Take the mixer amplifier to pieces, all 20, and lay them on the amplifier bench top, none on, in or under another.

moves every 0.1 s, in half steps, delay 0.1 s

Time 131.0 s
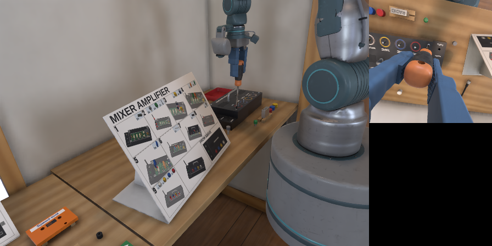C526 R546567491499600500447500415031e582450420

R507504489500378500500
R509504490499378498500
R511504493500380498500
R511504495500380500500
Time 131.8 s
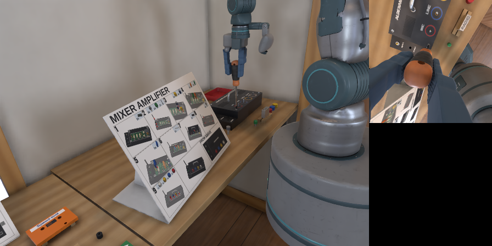C526 R550567490499600500594500467031e583449418

R506502506502386499500
R504492504502428500500
R502484498502482500500
R499482494502546500500
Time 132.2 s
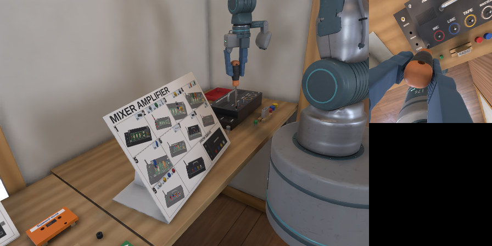C526 R551566491500600500598500519031e583449418

R498490491500594500500
R492496492500616500500
R489498492498620500500
R489498494498618501500
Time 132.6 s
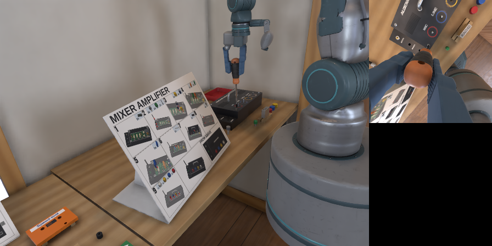C526 R549565489500600500583500444031e583449417

R492498496498618501500
R493496499500620500500
R492496502500620500500
R491496503500620500500
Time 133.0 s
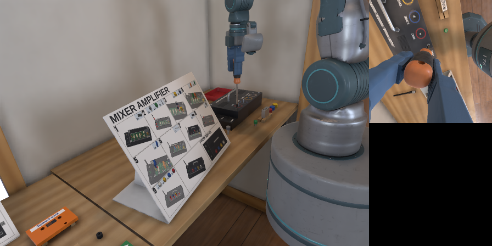C526 R547564490500600500508500400031e583449418

R492498503500620502500
R495498505500620502500
R497496508500620500500
R498496508500620500500
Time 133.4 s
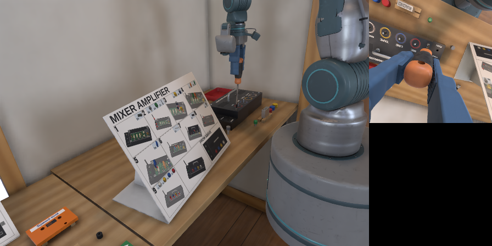C526 R546564491500600500427499431031e582449419

R499498507500620500500
R503498506500620500500
R506498506500620500500
R507498507502620500500
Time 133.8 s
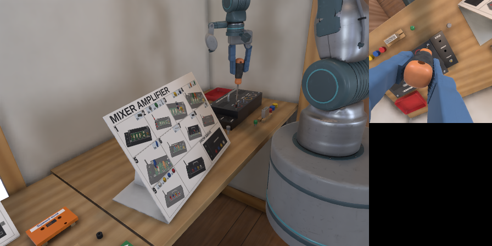C526 R546565493499600499401500514031e581450421

R509496505502620500500
R511496502500620500500
R512496499500612500500
R507498498500570500500
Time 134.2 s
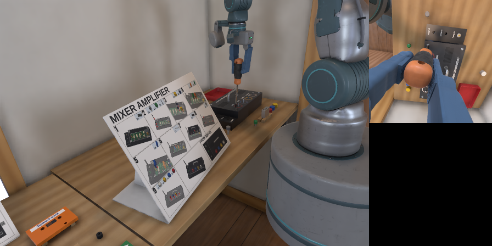C526 R548564495499600500448500585031e582450421

R502498497500526500500
hold
hold
R508500493500550500500
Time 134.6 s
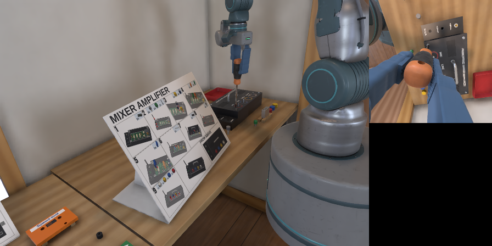C526 R548565495499600500458500591031e582450421

R513502491500592500500
R511508493500570500500
R504510496500516498500
R498508500500452498500
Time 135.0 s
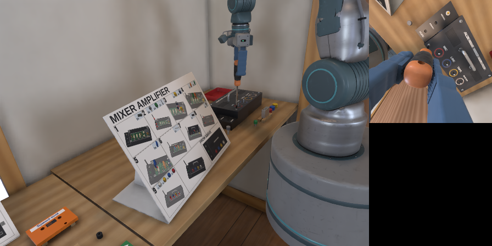C526 R550566494500600500499500600031e582450421

R494502500500404500500
R492502499500384500500
R490502499500380500500
R489502495500378500500
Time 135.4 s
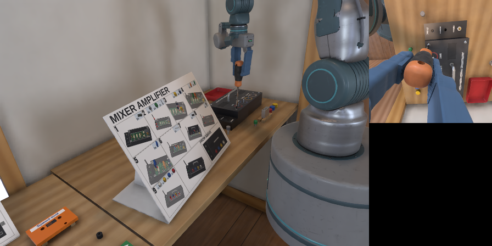C526 R548567494500600500429499571031e582450422

R489502492500378500500
R491502489500378500500
R493502486500378500500
R496502484498378500500
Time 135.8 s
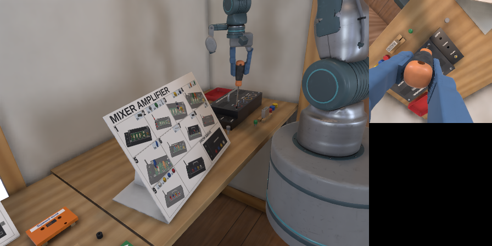C526 R546567493500600501401500489031e581450421

R498502484498378500500
R501502485498378499500
R502502485498378499500
R506502486499378499500
